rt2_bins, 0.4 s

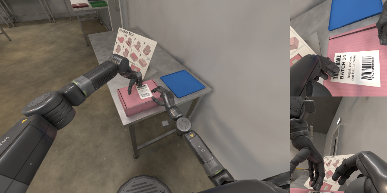R 508 -160 929, 78 49 -39, 54 -22 81, 21, tips 15 29 125, 23 65 125, 6 64 125, -10 41 65, -21 39 59. L 597 -67 910, -10 10 -99, -67 73 14, 83, tips 15 2 124, 21 -96 125, 4 -96 125, -12 -96 122, -28 -96 107. Base. Head -12 46. Camera 84 -18 1402, 66 -14 -74, -21 -98 1

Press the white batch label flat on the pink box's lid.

0 126 91 144 128 128 128 95 128 111 128 128 144 128 128 145 128 128 128 128 128 128 128 97 140 134 130 130 128 34 128 128 128 128 128 128 128 128 128 128 128 128 128 128 128 128 128 128 128 128
